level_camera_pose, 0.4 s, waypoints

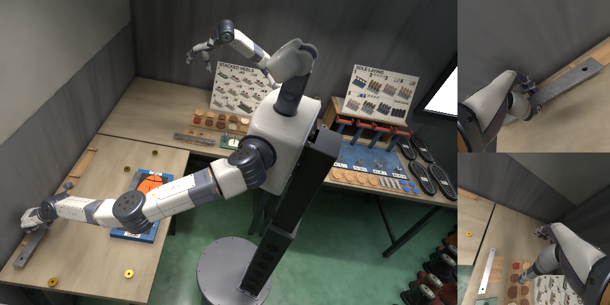R -38 634 1244, 0 100 0, -90 0 44, 96, tips 15 -12 123, 21 106 124, 4 106 125, -13 107 122, -28 104 102. L -542 1031 574, -5 100 0, 99 5 -9, 27, tips 15 -25 124, 24 -67 125, 6 -67 125, -10 -42 56, -22 -42 51. Camera 1066, 11 68 73, 99 -16 0
R490658561500600500410500544096t500500500i500500500m500500500r500500500l500500500 L364758394495600500599505491027t500500500i500500500m500500500r500500500l500500500

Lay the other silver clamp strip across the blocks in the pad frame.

L366747394495600500599505491013t501485496i499507498m500508497l501500500
